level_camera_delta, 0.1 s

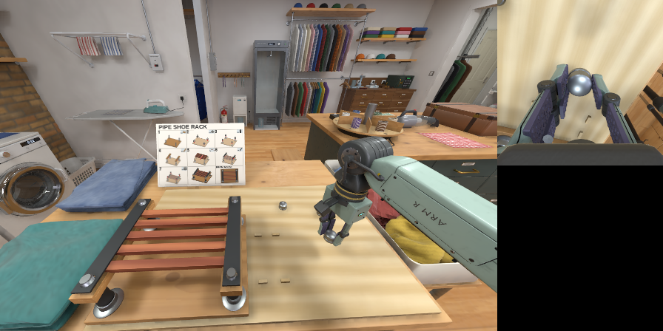R 230 400 291, 1 100 0, 37 0 -93, 30. Base. Camera 510, 0 52 85, 100 0 0

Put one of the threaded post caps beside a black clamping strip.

R457485480499462501471 B500500500
